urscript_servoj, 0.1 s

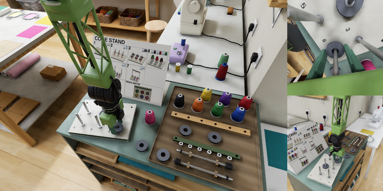R joints -12 55 119 -2 6 -88, 729 145 36, 0 0 -100, 98 21 0, 51. Torso joints 855. Camera 462 -209 683, 55 40 -73, 54 -84 -6
servoj([-0.2145, 0.9629, 2.0784, -0.0421, 0.1031, -1.5282])
rq_move(131)
set_torso([0.855])

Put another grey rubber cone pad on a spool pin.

servoj([-0.2148, 0.9675, 2.0773, -0.0439, 0.0993, -1.5263])
rq_move(158)
